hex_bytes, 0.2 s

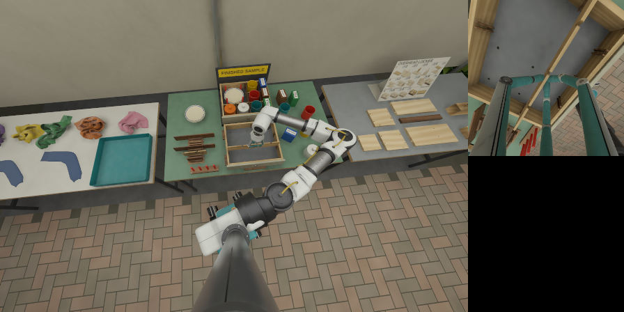R 132 967 450, -1 100 6, 10 6 -99, 2, tips 0 -10 199, 5 4 198, -4 4 198. Base. Camera 1084, 0 93 36, 100 0 0

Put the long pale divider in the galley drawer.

7E180B82F800800800FFD800800800800800800800800800800800800
